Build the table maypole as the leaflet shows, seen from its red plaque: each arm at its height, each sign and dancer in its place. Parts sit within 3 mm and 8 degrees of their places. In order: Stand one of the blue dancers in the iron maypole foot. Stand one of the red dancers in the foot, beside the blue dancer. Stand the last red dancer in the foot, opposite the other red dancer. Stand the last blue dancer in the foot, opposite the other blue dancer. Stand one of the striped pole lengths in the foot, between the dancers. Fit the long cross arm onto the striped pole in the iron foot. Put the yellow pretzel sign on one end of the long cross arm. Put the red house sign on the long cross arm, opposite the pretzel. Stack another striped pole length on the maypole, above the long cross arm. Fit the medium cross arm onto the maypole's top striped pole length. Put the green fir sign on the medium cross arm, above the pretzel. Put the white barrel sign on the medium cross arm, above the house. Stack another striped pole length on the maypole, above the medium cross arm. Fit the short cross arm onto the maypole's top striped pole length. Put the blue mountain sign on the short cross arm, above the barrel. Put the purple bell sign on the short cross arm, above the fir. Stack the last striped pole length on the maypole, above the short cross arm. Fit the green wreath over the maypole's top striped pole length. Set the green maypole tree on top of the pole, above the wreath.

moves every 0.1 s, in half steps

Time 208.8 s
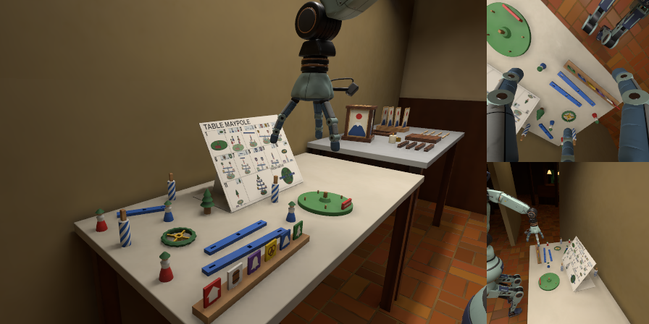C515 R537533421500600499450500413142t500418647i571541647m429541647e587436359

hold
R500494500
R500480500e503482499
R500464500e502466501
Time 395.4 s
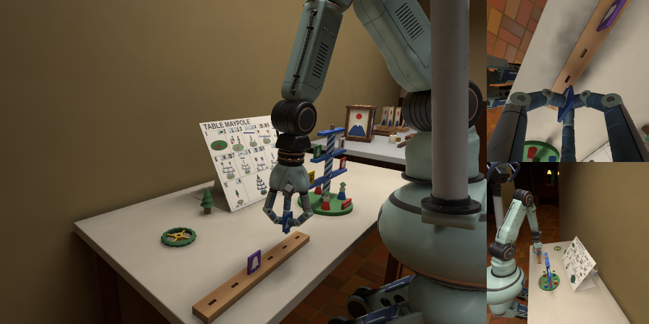C515 R526580411500600500423500564003t500488633i506505633m493505632e555439426

R534420554
R539422559502502500500
R538426561
R540426564
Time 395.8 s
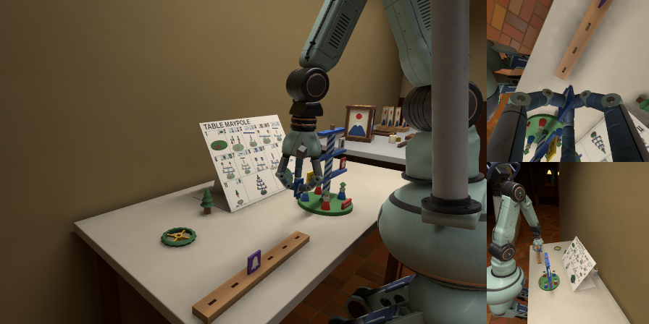C515 R534563423499600500424499565003t500488633i506505633m493505632e576427434

R541426566
R543426567
R542428564502502499500
R539428566
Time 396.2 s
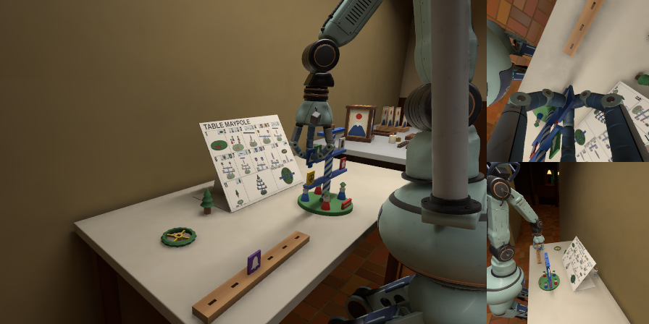C515 R543547437498600500424499565003t500488633i506505633m493505632e600420437

R539428566502502499500
R541426566
R543428567504500499500
R542430569
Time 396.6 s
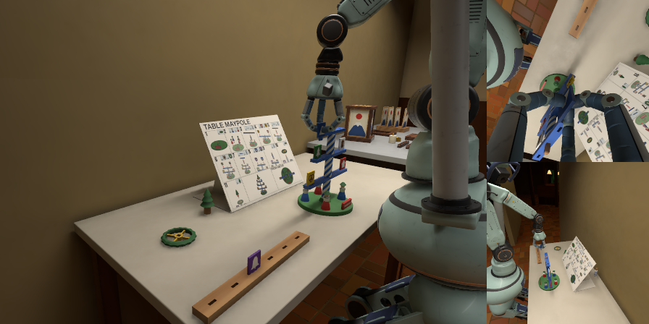C515 R552531451497600501424498565003t500488633i506505633m493505632e620419431

R545436575502502499500i497495497m504495497
R548446578
R551458585502502499500
R553472586504502499500
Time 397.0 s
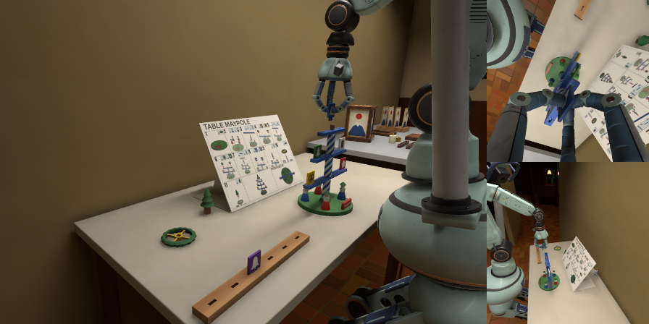C515 R562521468497600501425497566003t500488633i507505633m494505632e625420419

R557484591
R557496591
R552516587502502499500
R548530578
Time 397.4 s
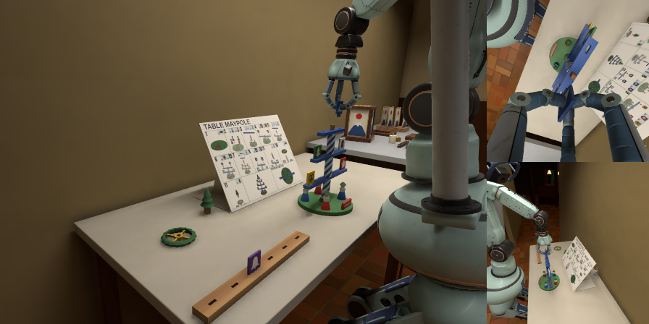C515 R574521486496600501426496567003t500488633i507505633m494505632e614419416

R534538552
R518538527
R506524510
R503510505
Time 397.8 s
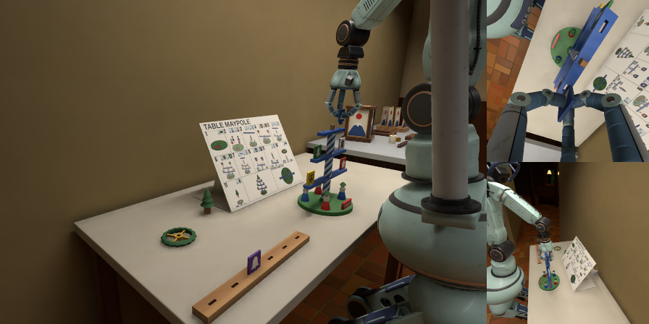C515 R577528492496600502426496567003t500488633i507505633m494505632e608419422

hold
R500500500
hold
R500504500502500500500
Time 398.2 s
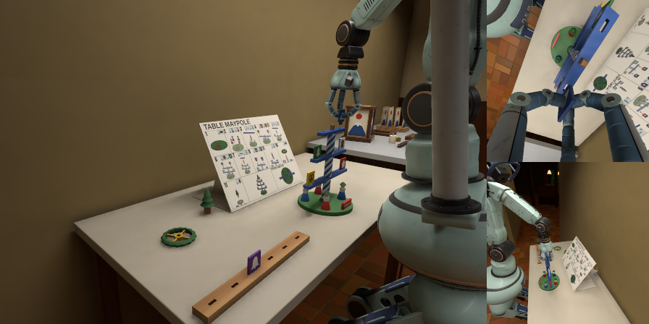C515 R577528492497600503426496567003t500488633i507505633m494505632e608419422

R500508502
R500510502504500501500i497495497m503495497
R500512502
R500512500
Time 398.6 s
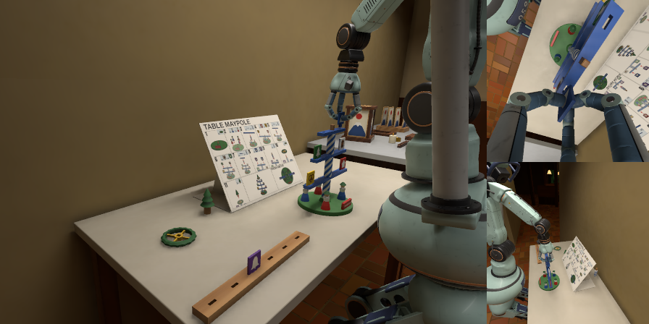C515 R577530492496600505426494567003t500488633i507505633m494505632e608419422

R500512500
R500510500
R500510500
R498510500
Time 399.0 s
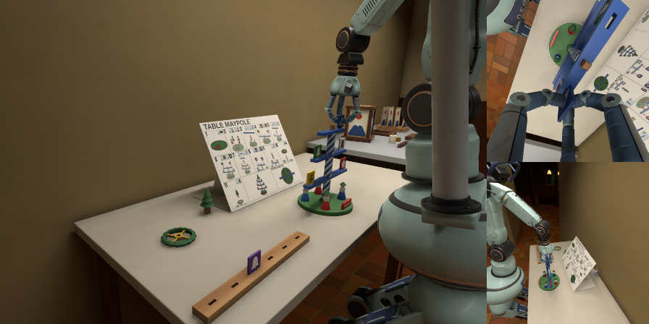C515 R577532492496600505426494567003t500488633i507505633m494505632e608419424

R499508498
R500504498500502500500
R500502498500504500500
R500500498500504500500
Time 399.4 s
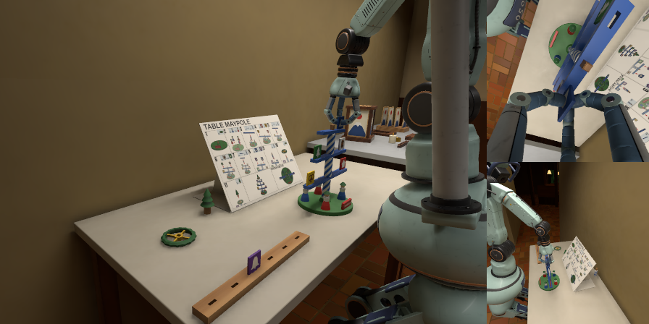C515 R577533492496600505427494568003t500488633i507505633m494505632e607419424

hold
hold
Rt500504498i498497498m502496498
Rt500501499i499499499m501498499
Rt500499500i501501500m499501500
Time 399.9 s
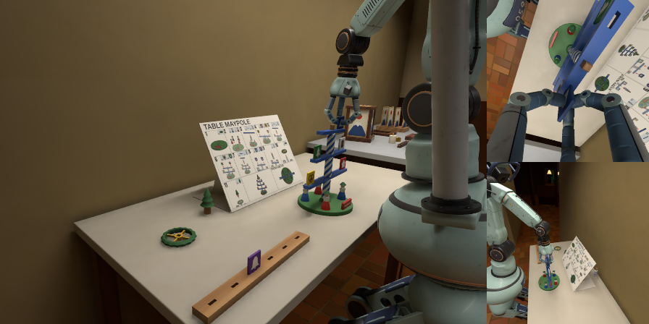C515 R577533491496600505427494569004t500487633i507505633m493505633e608419424

Rt500497500i503502500m497502500
Rt500495500i505503500m495503500
Rt500484500i516508499m484508499
Rt500488501i513507500m487506500
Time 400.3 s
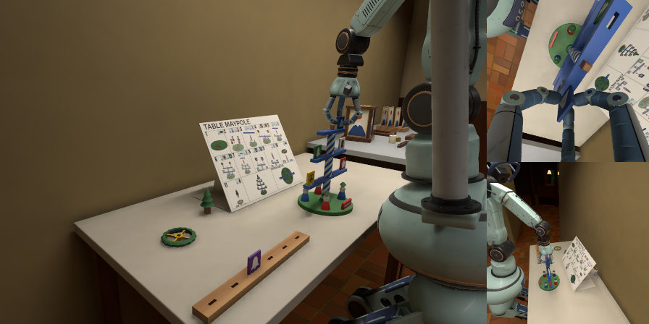C515 R577533491496600505427494569024t500477633i516510633m485510632e608419424

Rt500494499i510505500
hold
Ri501500500
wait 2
R500496500
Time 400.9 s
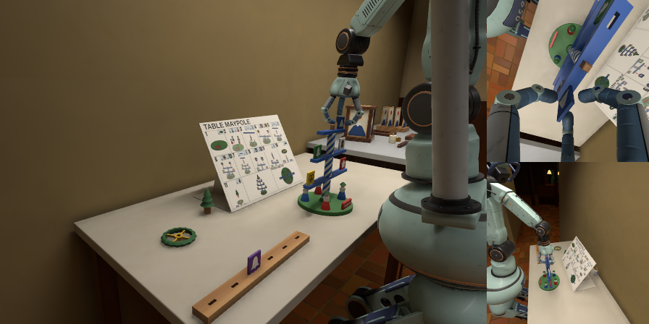C515 R577533491496600505427494569035t500475632i522513633m478513633e608419424

R500472500
R497446495
R486438476
R471448453
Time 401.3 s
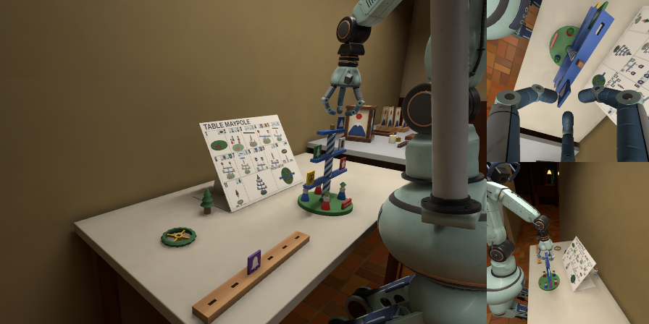C515 R576524489496600505427494569035t500475632i522513633m478513633e611419418

R453478432498498500500
R443504417
R440520412498498500500
R440528411
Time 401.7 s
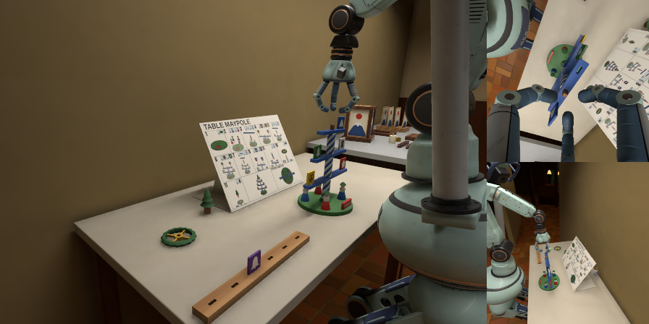C515 R565523473497600505427495568035t500475632i522513633m478513633e623420417

R438536410496498501500
R440538412496498501500
R440544411496498501500
R442548411496498501500
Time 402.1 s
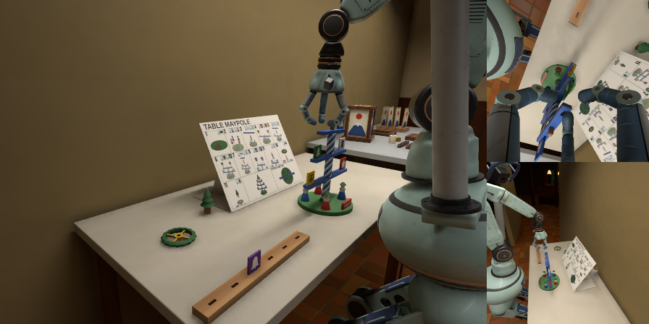C515 R552531454498600504426496567035t500475632i522513633m478513633e622419429

R443550415
R443554417496498501500
R444558418
R446560418496498501500
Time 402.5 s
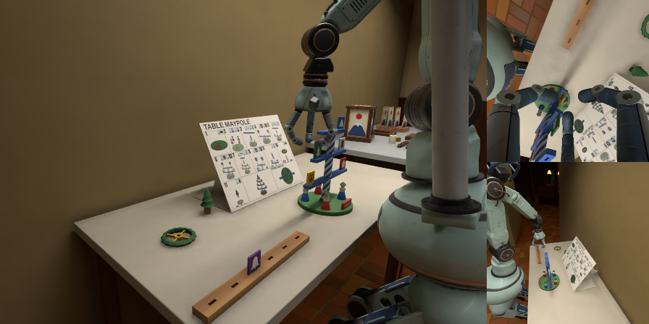C515 R540542436499600503425497566035t500475632i522513633m478513633e605420437

R446560418
R446560418
R446560418496498499500
R446560420
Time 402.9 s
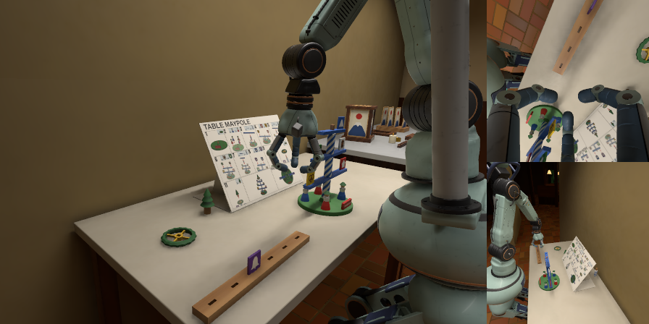C515 R528554419500600502424498565035t500475632i522513633m478513633e582424434

R446560420
R446560418498498501500
R448560419
R446560418496498501500
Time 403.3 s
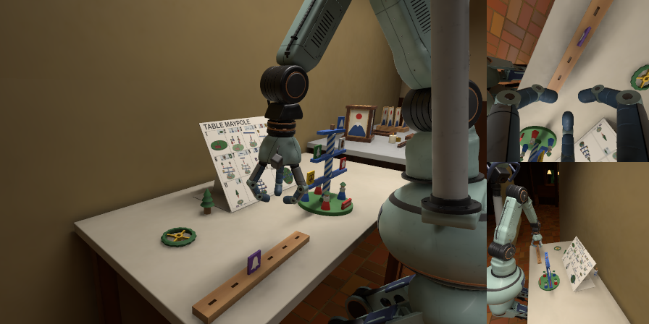C515 R517566402500600502424499565035t500475632i522513633m478513633e563434424

R448560421
R452556428
R461544443498498501500
R473532460
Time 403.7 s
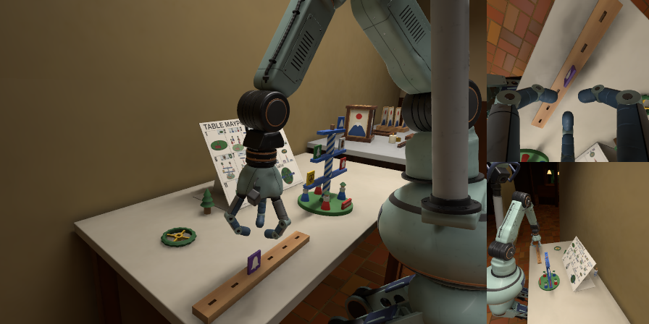C515 R507578387500600501423500564035t500475632i522513633m478513633e550444414

R487518478
hold
hold
hold
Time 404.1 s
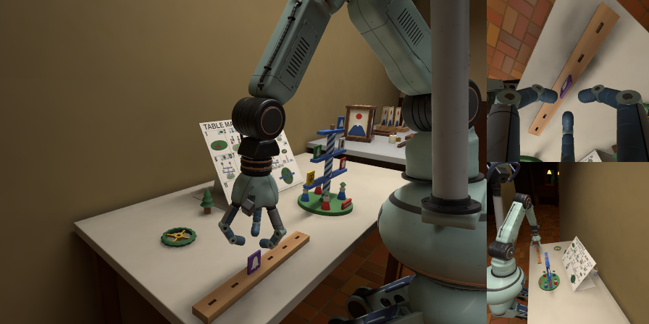C515 R505580384500600500423500564035t500475632i522513633m478513633e548447412

R498518500t500501500i498499499m501499499
R498536500499500498500t500503499i495497498m504498498
R498546500t500501500i499499500m501499500
R500546502t500502499i497498499m503498499
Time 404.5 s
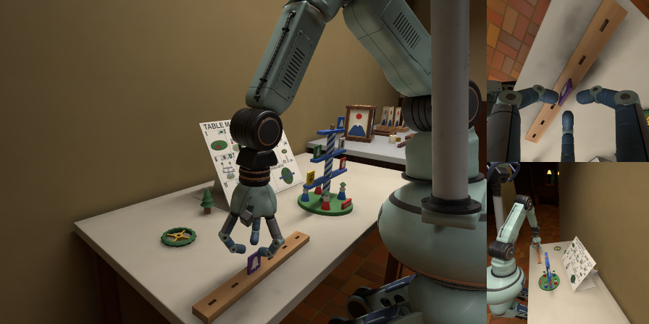C515 R505586384501600500423501564030t500477632i519511632m480511631e544451411

R500538500t500500501i500500501m500500501
R500526500t500502500i497498499m503498499
R500512500t500500501i499500500m500500501
Rt500503499i496498499m504498499
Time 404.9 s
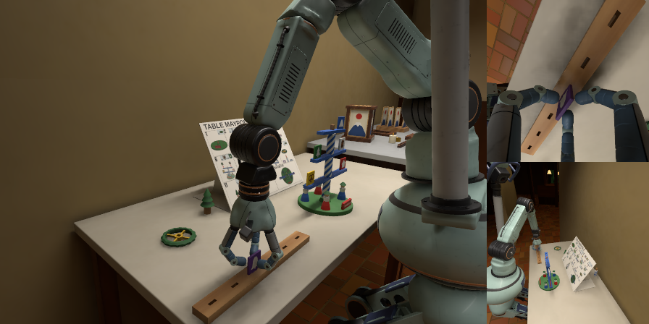C515 R505592384501600499423501564026t500478632i518510632m482510631e541455410

Rt500501500i499500500m501500500
R500500500i501501501m499501501
Rt500504501i497498501m503498501
Ri497498501m503498501
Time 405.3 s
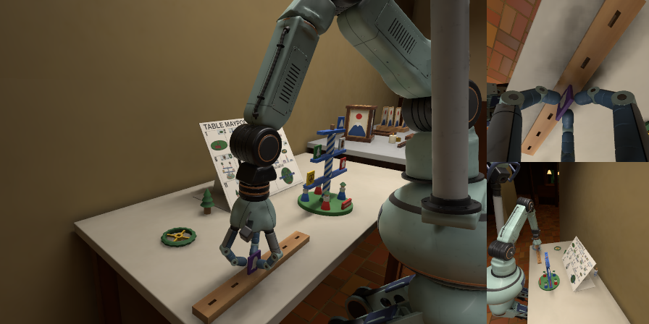C515 R505592384501600499423501564022t500481633i516509632m483510633e541455410

Rt500505500
Rt500505500i496497500m504498500
Rt500504500i496497500m504498500
Rt500504500i496498500m504497500
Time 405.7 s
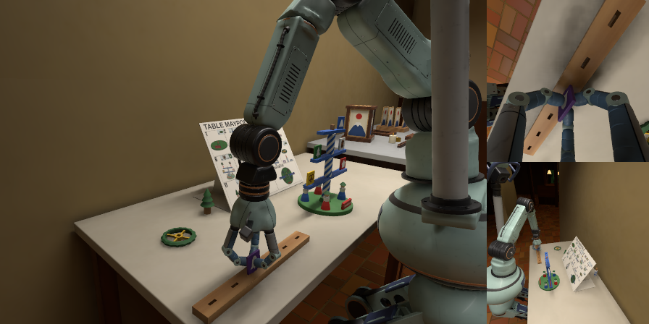C515 R505592384501600499423501564011t500486633i511506633m488507633e541455410

Rt500504500i495498500m504497500
Rt500499500i495498500m504497500
Rt500499500i500500499m505497500
Ri501500499m505497499
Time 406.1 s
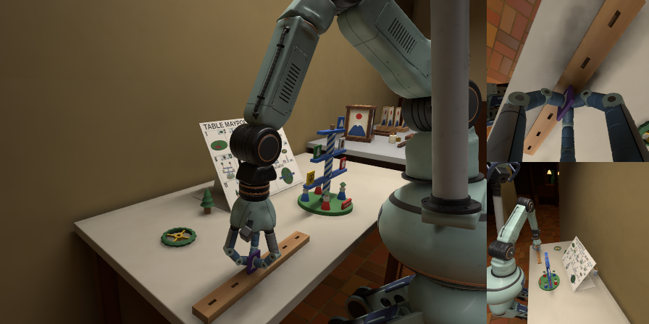C515 R505592384501600499423501564006t500486633i508506633m492505633e541455410

Rt500501499i499499499m501499499
Rt500504498i496497498m502498497
Rt500506497i493495497m504497496
Rt500505497
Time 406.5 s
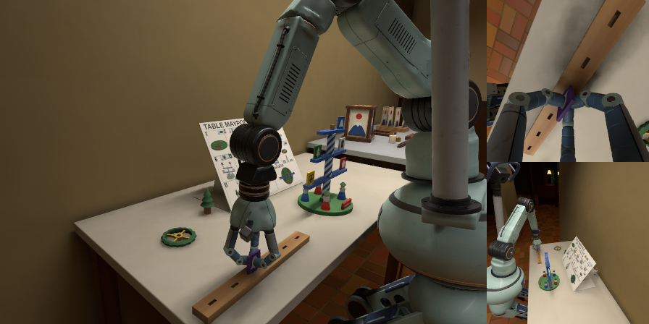C515 R505592384501600499423501564003t500487633i506505632m493504632e541455410

hold
R500492500i496497497
R502484500m505497496
R503470503i497496497
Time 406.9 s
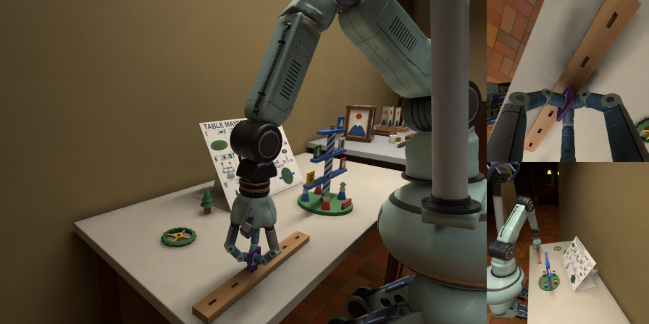C515 R505590384501600499423501564003t500487632i506505632m493504632e542453410

R504456507
R517440529t500504498i496496497
R532430553502502500500
R542428570
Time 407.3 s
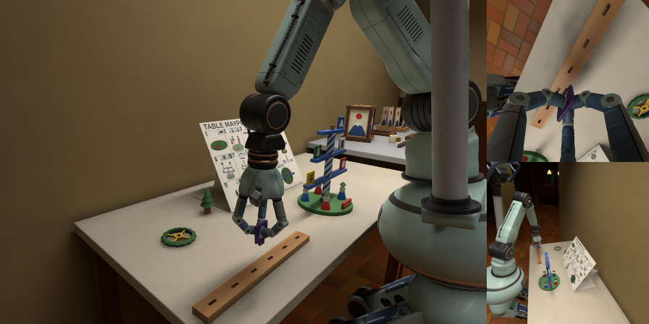C515 R510576392500600500423500564003t500487632i506504632m493504632e550444416

R548434578
R548440578502502500500
R548440578
R550440581
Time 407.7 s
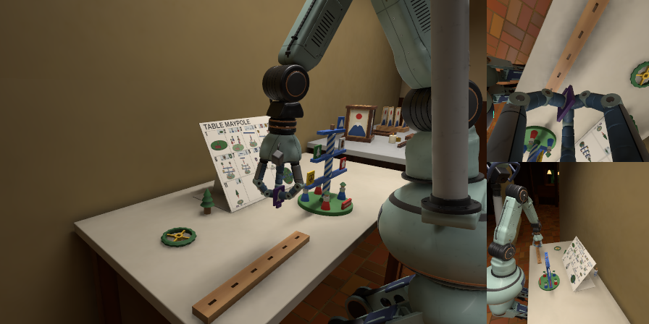C515 R520563409499600500424499565003t500487632i506504632m493504632e566431427

R550440581
R550442581502502499500
R550442581
R550442581502502500500
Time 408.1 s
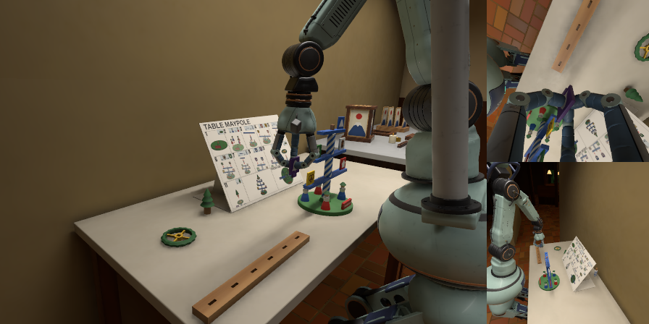C515 R531550426498600500424499566003t500487632i506504632m493504632e587423436

R550440581
R550440581502502499500
R548442580504502499500
R547440582
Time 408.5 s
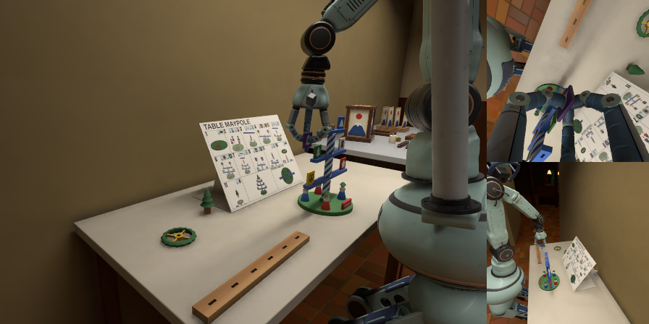C515 R541537444497600501425497566003t500487632i506504632m493504632e608420436

R549440583
R550444581502502499500
R549448583
R549456583
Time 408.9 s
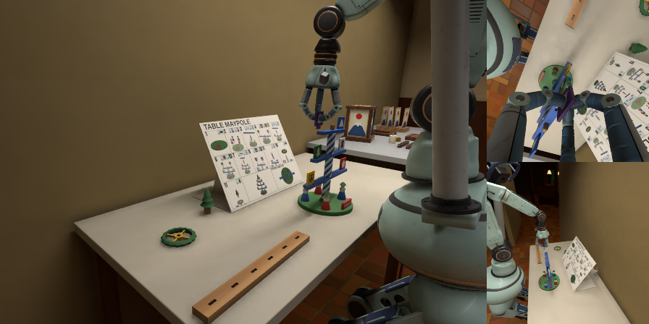C515 R552525461496600501426497567003t500487632i506504632m493504632e621419427

R545472575502502499500
R530498551
R516520527
R505520512
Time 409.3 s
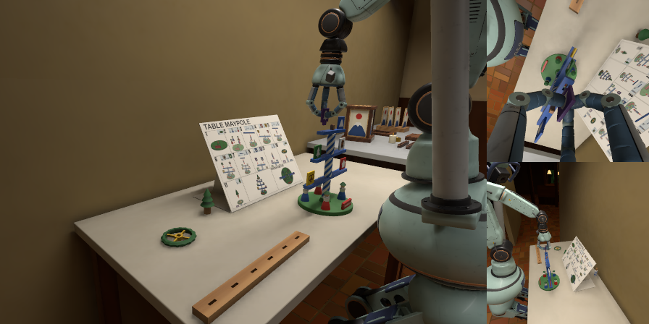C515 R558526470497600501426497568003t500487632i506504632m493504632e619419423

R501508504502500499500
hold
hold
R500504500502500500500
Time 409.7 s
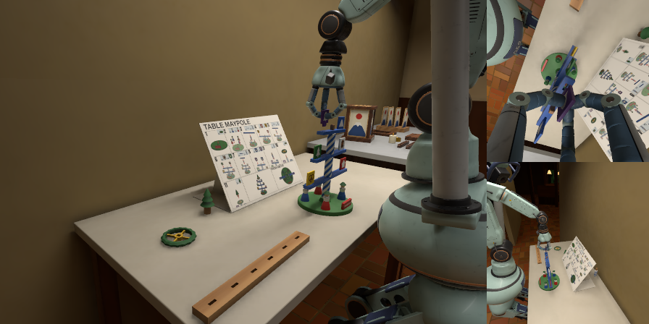C515 R558526470497600502426496567003t500487632i506504632m493504632e619419423

R498510500501498502500
R499512498501498502500
R499514498501498502500
R499514498
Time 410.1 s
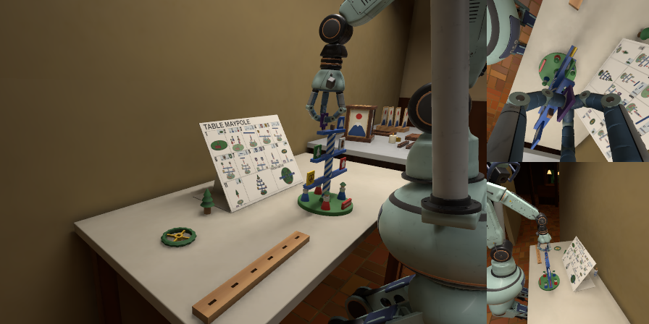C515 R557529470495600504425494566003t500487632i506504632m493504632e619419424

R500512500
R500512500
R500512500
R502512500
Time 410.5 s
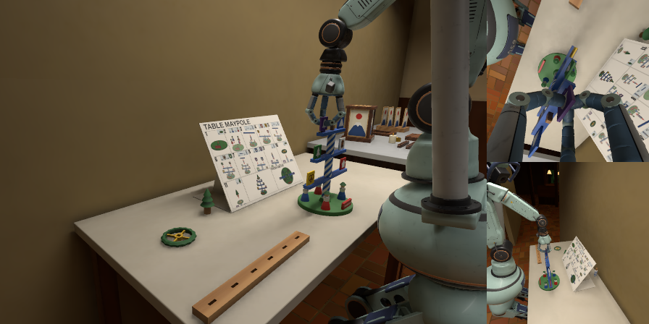C515 R557532470495600504425494566003t500487632i506504632m493504632e617419425

R501510502
R501506502
hold
hold
hold
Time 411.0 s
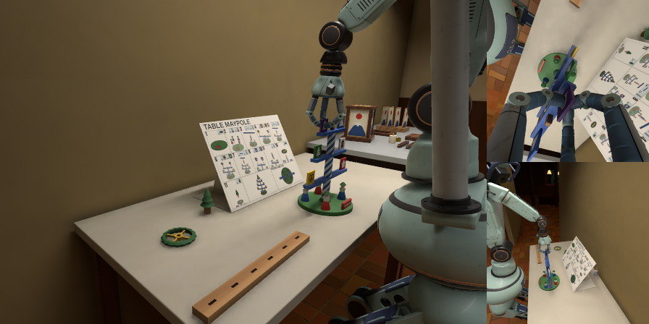C515 R558533470495600504425494566003t500487632i506504632m493504632e616419425

Rt500501501i498498500m502498500
Rt500487511i509504508m488506511
Rt500466517i535519519m465520518
Rt500443514i552529516m449530515
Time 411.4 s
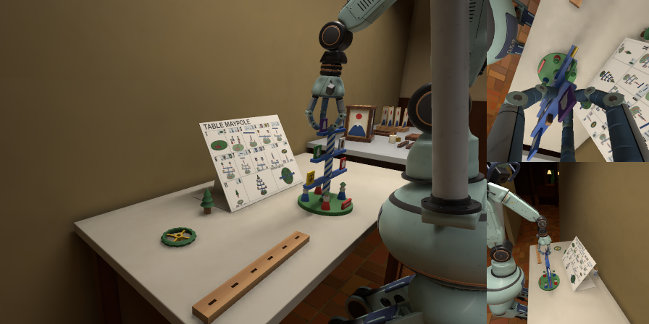C515 R558533470495600504425494566045t500466647i524514646m474515647e616419425

Rt500450505i549528508m453528506
Rt500466498i536521497m465520497
Rt500482496i520512495m481511495
hold
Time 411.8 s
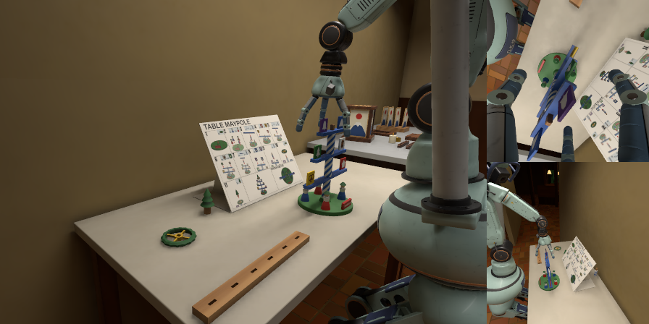C515 R558533470495600504425494566142t500420648i568540648m432540648e616419425

Rt500495498
hold
hold
R500472500t500513500i490494500m510494500
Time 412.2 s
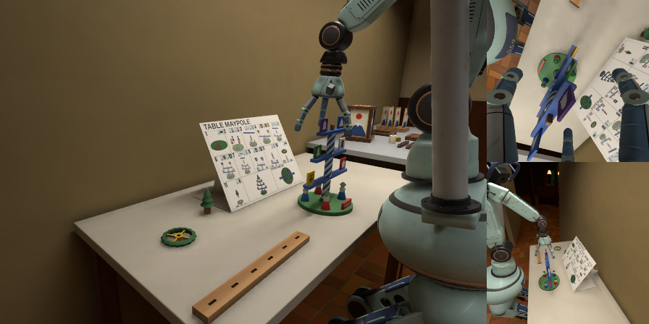C515 R558532470495600503425494566142t500418646i570541647m430541647e616419425

R498442501
R490426514t500512500i491494500m510494500
R477424533502500500500t500507500i492495500m509495500
R460442560t500506500i491495500m510494500
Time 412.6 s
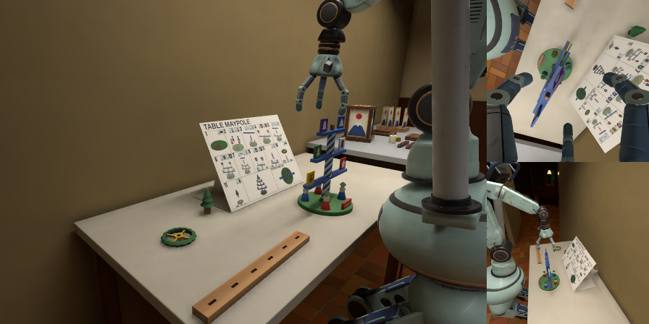C515 R554517475494600505425493566117t500433647i557533647m443533647e620419422

R445466579501500502500t500505500i491495500m509494500
R438486590t500506500i491495500m509494500
R438496590501502502500t500507500i491495500m510494500
R438504590503502503500t500508500i491495500m510495500
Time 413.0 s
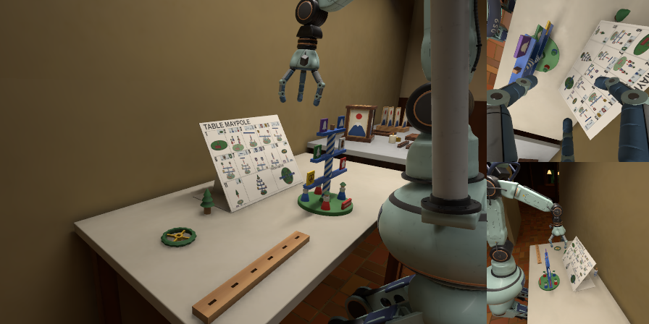C515 R541514494493600505426492567094t500441647i547527647m455526647e606419433

R438510590t500508500i491495500m510495500
R438512591505500503500t500508500i490494500m510494500
R438514591t500508500i490494500m510494500
R438514590503500503500t500508500i490494500m511494500
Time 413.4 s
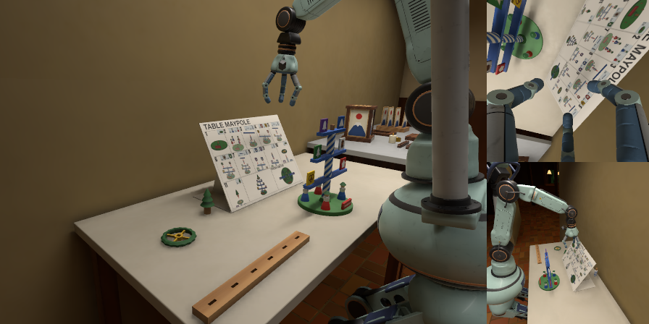C515 R528516514492599506426490567070t500451647i536521647m466519647e591424448

R436516589503500503500t500511500i489493500m511494500
R436514589505500503500t500512500i490494500m505497500
R438514590t500512500i494497500m505497500
R441514588503502503500t500512500i496498500
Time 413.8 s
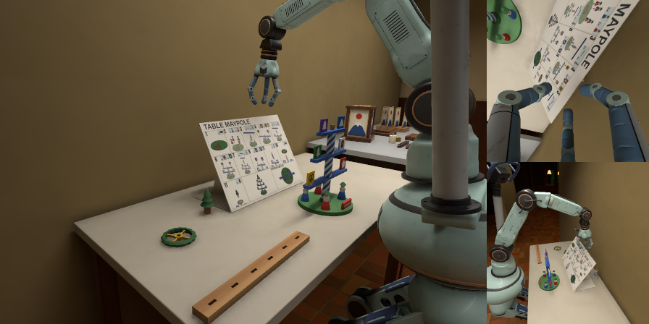C515 R515519533491599508426488566047t500465647i526515647m474515647e578434463

R439516588503502505500t500502499i495497498m506497498
R437516587505500505500t500505499i491495497m509495497
R443516580t500502499i498499499m502499499
R455514565t500506499i497498499m503498499
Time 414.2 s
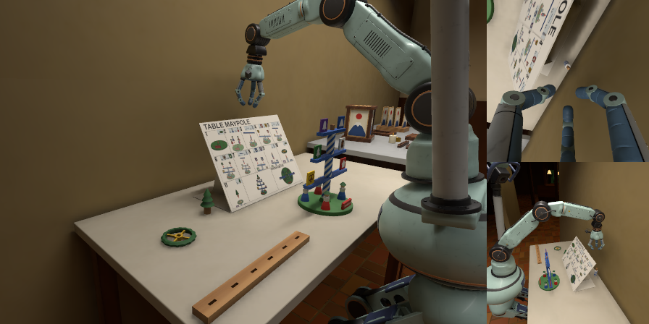C515 R502522551489599509427486566035t500470646i520512645m480512645e567450478

R468512545503500503500t500502501i505503502m495503502
R484506523t500501501i504502501
hold
Rm498501500
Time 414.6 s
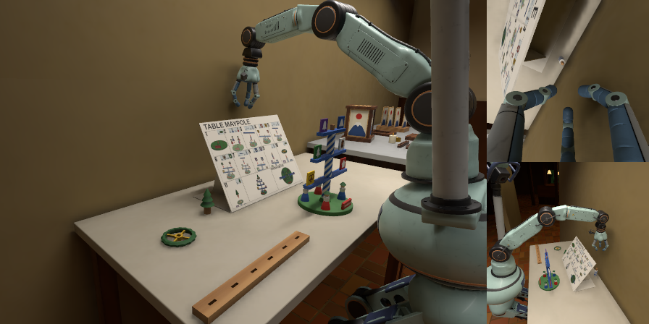C515 R499523555488599510427484566039t500472647i524513646m476514647e563457483

hold
R500504502
R495526503
R492550506
